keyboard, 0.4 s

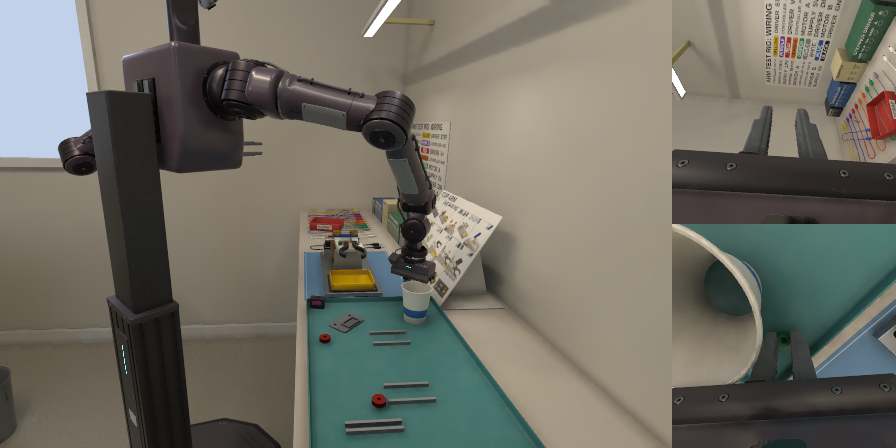R 215 467 938, 0 100 0, -76 0 65, 13. L -292 91 1431, 89 -1 46, 0 100 0, 24. Base. Camera 1349, 0 26 97, 100 -2 0

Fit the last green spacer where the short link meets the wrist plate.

R> r38 s1 x4
